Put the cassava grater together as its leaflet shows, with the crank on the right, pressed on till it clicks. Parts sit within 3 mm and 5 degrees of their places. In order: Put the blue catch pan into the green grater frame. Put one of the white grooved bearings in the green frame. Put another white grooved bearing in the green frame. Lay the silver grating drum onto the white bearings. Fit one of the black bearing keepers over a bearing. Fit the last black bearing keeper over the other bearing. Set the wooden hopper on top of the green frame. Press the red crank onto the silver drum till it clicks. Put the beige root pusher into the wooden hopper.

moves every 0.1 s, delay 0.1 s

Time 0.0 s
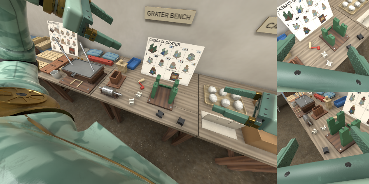C552 R569565296435534568573506568110e601596205 L482530334568561541529529409110e395549320

hold
B502502498
B507506495
R500500501 L500500501 B513512490
B519518485
B523521482
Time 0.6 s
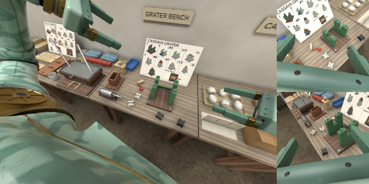C552 R569565296435534568573506568110e601596205 L482530334568561541529529409110e395549318

B524523481
B524523480
B523521482
B519517486
B513512490
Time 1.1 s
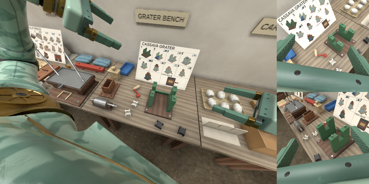C552 R569565296435534568573506568110e602596204 L482530334568561541529529409110e395549318

B506506495
hold
hold
hold
hold
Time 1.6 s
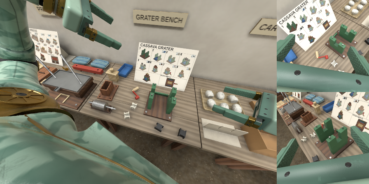C552 R569565296435534568573506568110e601596206 L482530334568561541529529409110e395549320

B501500500
B506502499
B512504499
B518506499
B522507499
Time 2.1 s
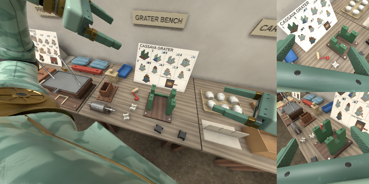C552 R569565296435534568573506568110e601596205 L482530334568561541529529409110e395549319

B522507499
B519507499
B514505499
hold
hold
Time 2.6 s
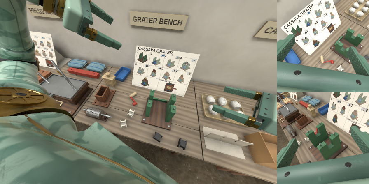C552 R569565296435534568573506568110e601596204 L482530334568561541529529409110e395549319

hold
hold
hold
hold
hold
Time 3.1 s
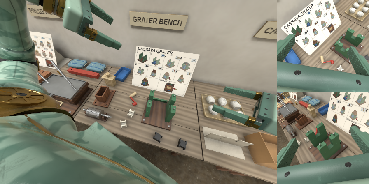C552 R569565296435534568573506568110e601596205 L482530334568561541529529409110e395549320

hold
hold
hold
L500499502
L501499508497498498500
L502500519494496497500
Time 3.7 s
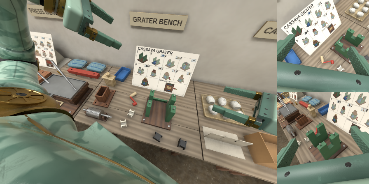C552 R569565296435534568573506568110e601596205 L482530335568561541529529409110e395549320

L503502532491494495500e508507505
L504507543488492494500e511511507
L504515554485489495500e512512508
L502527563483486496500e514512508
L501541568482484498500
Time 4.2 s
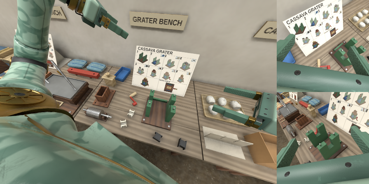C552 R569565296435534568573506568110e601596205 L484535357568564537544505411110e400553323

L498557570482482501500
L494571567482481504500
L490583560483480508500
L484589551485481512500
L479590539487483514500
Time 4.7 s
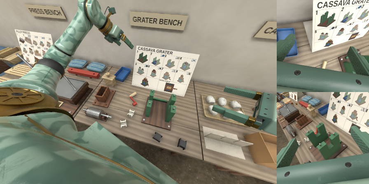C552 R569565296435534568573506568110e601596205 L481571392550580532572482433110e409561327

L474586528489485515500e515510504
L472576519491487516500e513507503
L472564511493489515500e512507503
L474551506495492513500
L480535503497495510500
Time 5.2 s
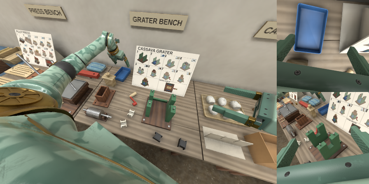C552 R569565296435534568573506568110e601596205 L467612404520595524589493455110e418566329

L487520501498497507500
L495508500
hold
hold
L499499499
hold
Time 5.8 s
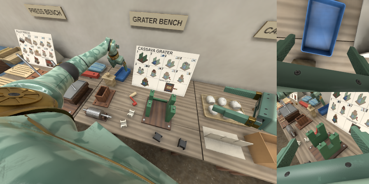C552 R569565296435534568573506568110e601596205 L463620405511597523591499458110e420568330

L499503499
L499513500e500501499
L498523500e501503499
L497532500
L498536499
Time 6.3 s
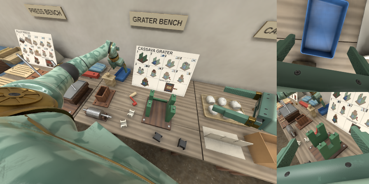C552 R569565296435534568573506568110e601596205 L462626405511597523591499458110e420568330

L499534499
L499527499
L500520499
L500513500
L500506500
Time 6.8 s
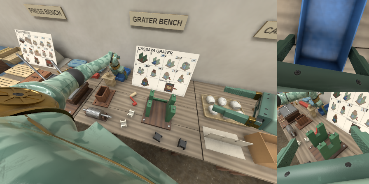C552 R569565296435534568573506568110e601596205 L461642405511597522591499458110e425575328

hold
hold
hold
L500500499500500500460
L500500499500500500460
L500499500500500500460
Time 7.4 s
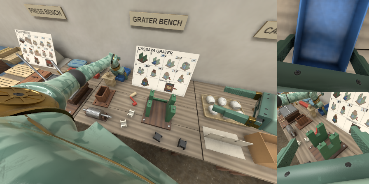C552 R569565296435534568573506568110e601596205 L462644405511597523591499458095e426575328

L500499500500500500490
L500498500500500500490
L500489499500500500490
L499477499
L498463497
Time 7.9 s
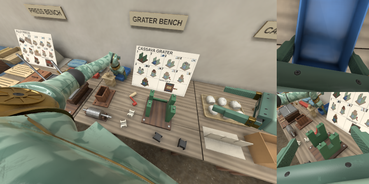C552 R569565296435534568573506568110e601596205 L462641405511597523591500458093e425575328

L499452494500499500500
L499446492
L499446490500498500500
L501445489
L502446487499499500500
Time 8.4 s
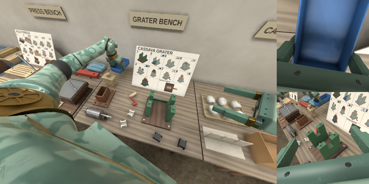C552 R569565296435534568573506568110e601596205 L461615401510597524592500460093e414564329

L503447485499499500500
L506447483500498500500
L509449479
L512452475499499500500
L518460470499498500500e502490503
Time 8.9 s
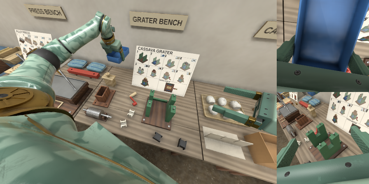C552 R569565296435534568573506568110e601596205 L464587392509597524593500462093e409552329

L524469464e503492503
L529482459500499500500e503492503
L531493456500498500500e506497504
L531502454e506498504
L530507454499499500500e509499505
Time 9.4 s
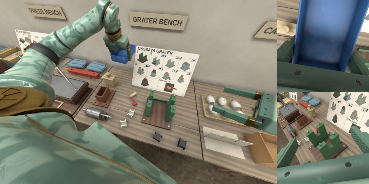C552 R569565296435534568573506568110e601596205 L478576371508597525594501466093e410548331

L529510454499499499500e512500506
L528512453499499499500e514501507
L527514453499499500500e519501509
L527515454500499500500e524500510
L527516454500498500500e529500511
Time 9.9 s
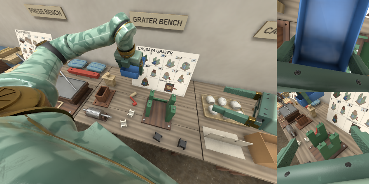C552 R569565296435534568573506568110e601596205 L493583346508597524595501468093e417548334

L527516454e534498511
L526517454499499500500e537496511
L526518454499499499500e542494509
L525519454500499499500e546494507
L524518454500499500500e552494504
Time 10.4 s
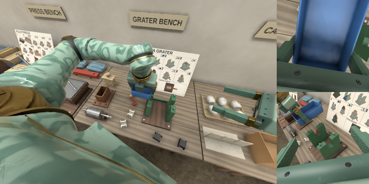C552 R569565296435534568573506568110e601596205 L507593321507597525596501471093e436546340

L521516460e546496502
L517513470e537497499
L509508483499500499500e521498498
hold
hold
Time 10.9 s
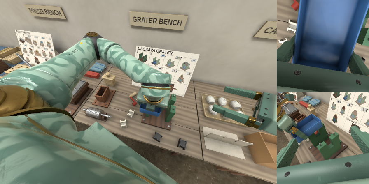C552 R569565296435534568573506568110e601596205 L515599305507597524596501472093e457544341

L500499499
hold
L509500496
L520501492
L527505489499500500500e529500494
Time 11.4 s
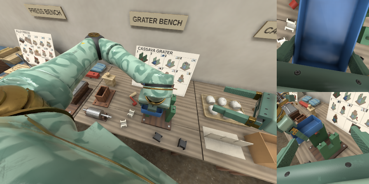C552 R569565296435534568573506568110e601596205 L518600304507597524596500472093e459544340

L528509488e528500494
L518513492499500499500e518504495
L507516496e507505498
L501518499e502503499
L499519500e501505499
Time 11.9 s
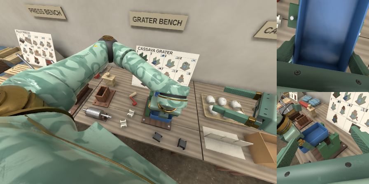C552 R569565296435534568573506568110e601596205 L527607300507597523596500472093e471545338

L499523500e499510499
L500528500e502509498
L500530500e503510497
L500530499e504511497
L500531499e505510497
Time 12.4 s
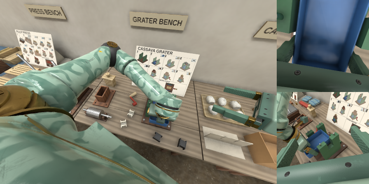C552 R569565296435534568573506568110e601596205 L527622301507597523596500472093e472550337

L500531500e504512496
L499528500
L499525499
L500519499
L500513499
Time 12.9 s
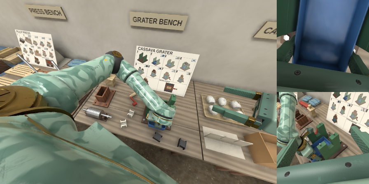C552 R569565296435534568573506568110e601596205 L527637300507597522596500472093e474557335

L499506500
L499501500
hold
hold
L500500499499500500516
hold
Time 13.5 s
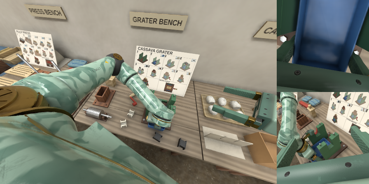C552 R569565296435534568573506568110e601596205 L527640301507597523596499472093e474560334

hold
L500500500
L499498497
L497493491e509490500
L495491483e514487499
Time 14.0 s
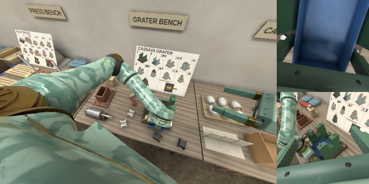C552 R569565296435534568573506568110e601596205 L527639299507597522596499472109e474560334

L493493474e516494495
L492495470
L492497473
L494498481e513499494
L497499491e509496497
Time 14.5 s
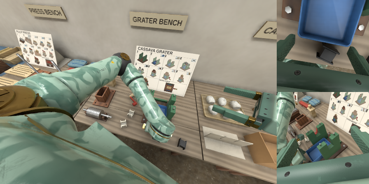C552 R569565296435534568573506568110e601596205 L523636286508597522596499472109e481557331

Le503498499
hold
hold
L500500500500500500460
L500500500500500500460
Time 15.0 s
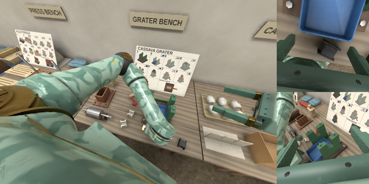C552 R569565296435534568573506568110e601596205 L523636285507597522596499472109e484556331

L500500500500500500460
L499499500500500500489
hold
hold
L501500503
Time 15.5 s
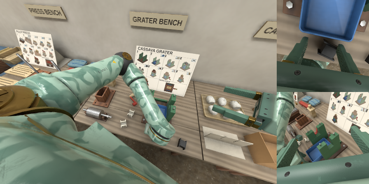C552 R569565296435534568573506568110e601596205 L522636285507597522596499472060e483556331

L503500511
L505500518
L506500521
L506499521
L505499518
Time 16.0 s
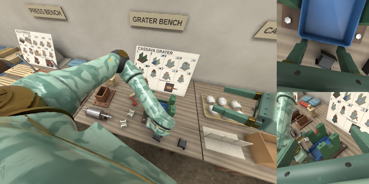C552 R569565296435534568573506568110e601596205 L525636293507597522596499472060e480555333

L504499514
L502500510
L501500506
L500499501
L499495496
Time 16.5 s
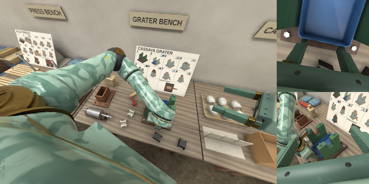C552 R569565296435534568573506568110e601596205 L526636299507597522596499472060e476554334

L497486490
L494475488
L489464490
L482459494
L473460499
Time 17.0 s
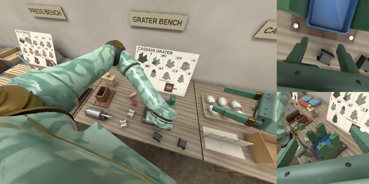C552 R569565296435534568573506568110e601596205 L523623294508597522596499472060e476548336

L469466503
L473474503
L482482502
L492491501
L497498500
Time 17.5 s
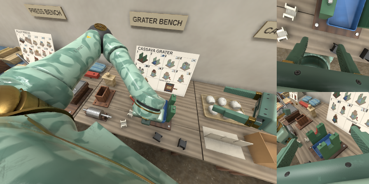C552 R569565296435534568573506568110e601596205 L511609295508597522596499472060e466537340

hold
hold
R499498499e502497498 L500498499
R499493499e509486492 L500493499e499496499
R499485499e514472487 L500486500e495492497
R499478499e514464487 L499480500e492488496
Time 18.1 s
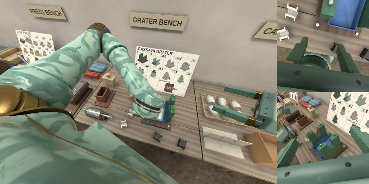C552 R569564297435534568573506568110e603595204 L510608296507597522596499472060e465537340

R499474499501500500500e513461489 L499474499e492484496
R500475499e510465491 L500475499e493484496
R500479499e506470493 L500479500e494484496
R500480500e504472495 L500481500e494484496
R500480500e503472495 L500480500e495484496
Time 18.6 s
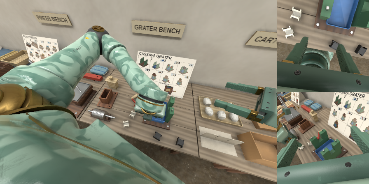C552 R571563300435534568573505568110e612587203 L513607299507597522596499472060e463540341

R500480500e503471495 L500479500e495484496
R499480499e503471495 L499480500e495484496
R500480500e503471495 L499481500e495484496
R500481500e503470495 L500481500e495485496
R500484500e503471494 L500484500e496487496
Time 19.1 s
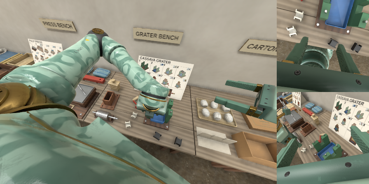C552 R573563303435534568573505568110e615583203 L515607302507597522596499472060e462542342

R500491500499500500500e503477494 L500490500e496493497
Re502488497 L500497500
hold
hold
hold
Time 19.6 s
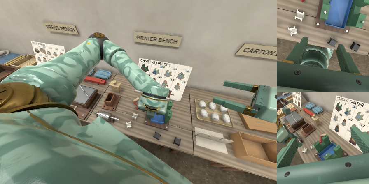C552 R574566304435534568573506568110e617579202 L515610303507597522596499472060e461544342

hold
R505501489
R512504478
R520508466
R525510458
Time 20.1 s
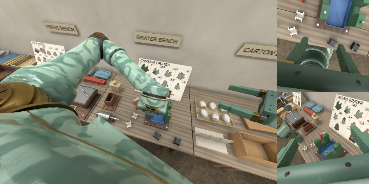C552 R578567298435534568574506567110e618578196 L515610303507597522596499472060e461544342

R526510454500499500500
R526511453
R527511453
R527510453e487483456
R526510453e483492463
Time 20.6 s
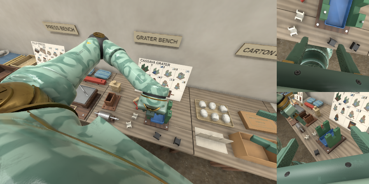C552 R593573273435534568574506567110e615569168 L515610303507597522596499472060e461544342

R525511455e481500470
R520508464
R515506474
R508503486
hold
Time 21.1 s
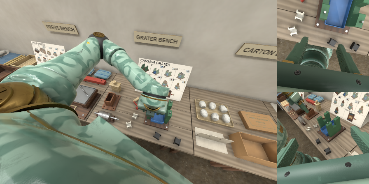C552 R604577254435533568574506567110e606569153 L515609303507597522596499472060e461544342

hold
hold
hold
R500500500500500499500 L499500498499501500500
L499502496497503501500
L498504493496505501500
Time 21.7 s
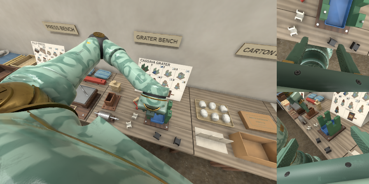C552 R604577254435534568573506568110e606568153 L515609303507597522596499472060e461544342

L498506491494507500500e494503500
L498507488492509500500e493504500
L497508484491511500500e492506500
L496509480489513499500e490507500
L496509477487514498500e488508500
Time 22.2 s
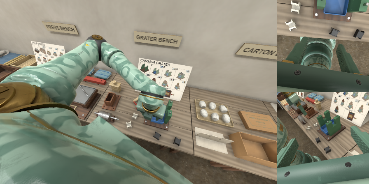C552 R604577254435534568573505568110e606568153 L514613297509599508591496458060e458547342

L496508474484515497500e485509500
L497506471483516495500e484509500
L497504467481516493500e483510499
L497500465480515490500e480511498
L499496464479514487500e479511497
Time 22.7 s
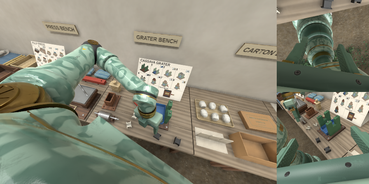C552 R604577254435534568573505568110e606568153 L513617282514596476575474439060e451551342

L501492464478512485500e479511497
L504486466478510482500e477511496
L508481470479506479500e475512495
L511477476480501476500e474510494
L515471482480497475500e476509494
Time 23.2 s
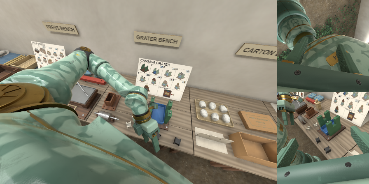C552 R604577254435534568573505568110e606568153 L514611264531572438548432444060e440557340

L525459487479493476500e485508495
L534449494479489477500e494508496
L538447504480484479500e498507497
L538449515482480481500e499507498
L537454526485476484500e500509497
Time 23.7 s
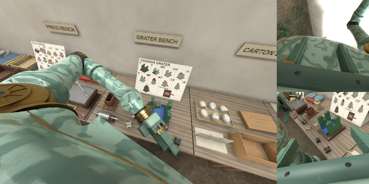C552 R604577254435534568573505568110e606568153 L529589260565526428518404480060e434561338

L535462536488473487500e499510497
L532472545490471491500e499510496
L527483551492470495500e500510496
L521495554495469501500e500509497
L514507555498469507500e501508497
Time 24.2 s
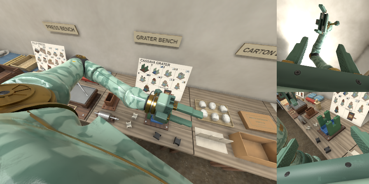C552 R604577254435534568573505568110e606568153 L547572280594499466501400504060e434564337

L507517553501471512500e501508497
L500526549503474516500e501508497
L492532543504477520500e501508497
L485536536504481523500e502507497
L479539528505485526500e502507497
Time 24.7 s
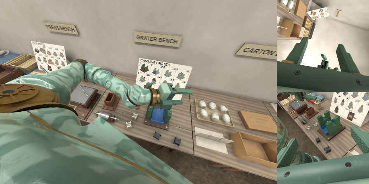C552 R604577254435534568573505568110e606568153 L549582308596523515523403506060e434568336

L474538521505489529500e503506497
L471536514505493530500e503506498
L468534509505497529500e503506497
L467531504504501529500e502505498
L467526501503504528500e502504498
